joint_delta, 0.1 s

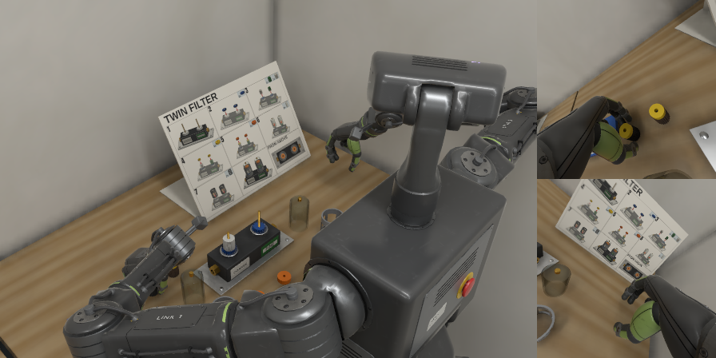R joints 109 91 -121 117 -119 47 -141, 426 -411 953, 0 1 -100, 100 -2 0, 42, tips 15 18 125, 23 75 125, 6 75 125, -10 40 66, -21 39 60. L joints 70 36 -95 98 33 -70 87, 538 140 848, 1 0 -100, -99 -17 -1, 37, tips 15 -21 124, 24 -73 125, 6 -73 125, -10 -40 63, -22 -40 56. Torso joints 455. Base. Camera -261 610 1862, 53 -57 -62, -73 -69 1

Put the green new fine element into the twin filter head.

R500500500500500500500501i500500500m500500500r500500500l500500500 L502501501502503498499511t500507500i500494500m500493500r500500502l500500501 B500500500
